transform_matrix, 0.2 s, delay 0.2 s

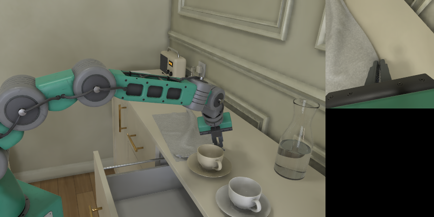R 661 -419 885, 49 -8 -87, 31 -91 26, 7. Camera -287 -602 1418, 84 37 -39, 42 -91 4
matrix: 0.817 0.313 0.485 0.661 0.400 -0.913 -0.085 -0.419 0.416 0.263 -0.870 0.885; gripper: 0.007

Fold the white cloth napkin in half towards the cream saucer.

matrix: 0.814 0.307 0.492 0.663 0.401 -0.911 -0.094 -0.422 0.419 0.274 -0.865 0.884; gripper: 0.022
